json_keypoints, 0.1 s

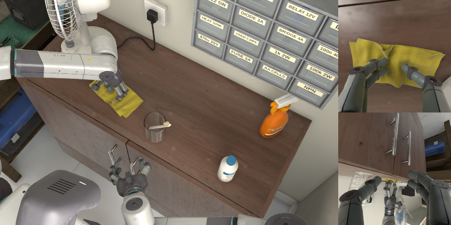R 406 111 826, 57 59 -57, -77 63 -13, 55, tips 0 -37 145, 12 36 146, -12 36 147. L 607 314 818, -1 -2 -100, 13 99 -2, 29, tips 0 24 146, 12 -23 147, -12 -21 147. Camera 118 -215 1950, 41 25 -88, 53 -85 1
{"right": {"points": [337.2, 40.1, 894.8, 435.0, 87.0, 831.0, 377.1, 134.2, 821.5], "thumb": [0.0, -36.7, 145.4], "index": [11.5, 35.7, 146.5], "middle": [-11.5, 35.8, 146.6]}, "left": {"points": [608.0, 316.6, 938.0, 610.1, 338.1, 817.5, 603.7, 289.9, 818.6], "thumb": [0.0, 23.7, 145.6], "index": [11.5, -22.7, 146.9], "middle": [-11.5, -21.4, 146.7]}}

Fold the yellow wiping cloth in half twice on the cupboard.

{"right": {"points": [337.4, 40.4, 894.8, 435.2, 87.1, 831.1, 377.1, 134.6, 821.5], "thumb": [0.0, -37.0, 145.5], "index": [11.5, 36.3, 146.5], "middle": [-11.5, 36.4, 146.5]}, "left": {"points": [607.8, 317.4, 935.4, 610.1, 341.9, 814.8, 602.9, 287.4, 816.2], "thumb": [0.0, 29.1, 146.5], "index": [11.5, -25.1, 147.0], "middle": [-11.5, -22.8, 146.7]}}
